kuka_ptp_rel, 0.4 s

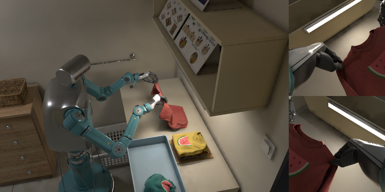R joints 57 28 -50 104 -16 -38 63, 666 -65 272, 81 29 -50, 47 17 87, 0, tips 15 37 126, 20 50 125, 4 47 125. L joints 38 18 -9 106 32 -34 -4, 665 183 274, 81 -30 -51, -48 17 -86, 0, tips 16 -35 126, 24 -48 125, 4 -49 126. Torso joints 264. Base. Camera 289 -1435 1378, 14 79 -60, 98 -19 -3

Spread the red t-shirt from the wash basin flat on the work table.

R: PTP_REL {A1 -6.15, A2 1.19, A3 0.32, A4 5.37, A5 -3.53, A6 -2.05, A7 0.41}
L: PTP_REL {A1 -7.44, A2 0.40, A3 1.23, A4 6.09, A5 -1.64, A6 -0.10, A7 0.76}
